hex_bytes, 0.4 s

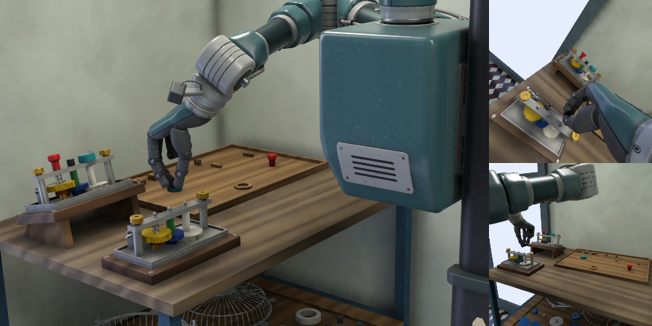R -131 391 1297, 0 100 1, -84 0 55, 6, tips 15 36 125, 24 57 125, 7 57 125, -10 41 59, -21 41 54. Camera 518, -1 27 96, 100 3 0

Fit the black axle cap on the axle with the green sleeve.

95378A8937FC8067A6FFF800800800800800800800800800800800800800800800
